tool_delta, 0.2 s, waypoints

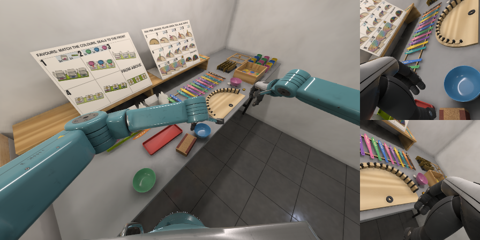R 373 389 482, 6 99 16, 12 -16 98, 37, tips 15 21 124, 22 73 125, 4 73 125. L 54 430 360, -1 100 3, 3 3 -100, 37, tips 15 -21 124, 21 -73 125, 4 -73 125. Base. Head -4 48. Camera 1358, 0 75 66, 100 0 0

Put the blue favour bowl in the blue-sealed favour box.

R500500501499501500499t500500500i500500500m500500500 L547509502497503519499t500500499i500500500m500501500 B500500500 E502500
